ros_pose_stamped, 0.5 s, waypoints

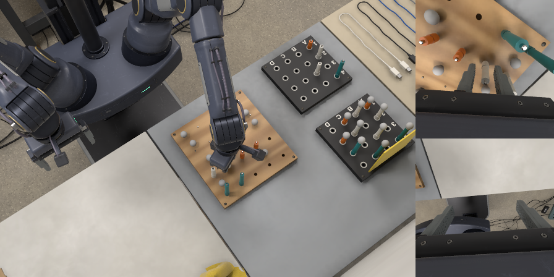R 385 -225 1059, 0 0 -100, 0 -100 0, 110. L 559 115 849, 0 0 -100, 43 -90 0, 32. Base. Camera 939 -141 2063, -36 19 -92, 56 83 -5
right_pose: {position: {x: 0.3846, y: -0.2254, z: 1.0595}, orientation: {x: -1.000, y: 0.000, z: 0.001, w: 0.000}}
right_gripper: {position: 0.1100}
left_pose: {position: {x: 0.5594, y: 0.1153, z: 0.8488}, orientation: {x: -0.975, y: -0.222, z: 0.002, w: 0.001}}
left_gripper: {position: 0.0320}
base: {forward: 0.0000, left: 0.0000, turn_left: 0.000}

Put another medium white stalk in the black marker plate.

right_pose: {position: {x: 0.3847, y: -0.2256, z: 1.0594}, orientation: {x: -1.000, y: 0.000, z: 0.001, w: 0.000}}
left_pose: {position: {x: 0.5596, y: 0.1156, z: 0.8491}, orientation: {x: -0.975, y: -0.222, z: 0.002, w: 0.001}}
left_gripper: {position: 0.0000}
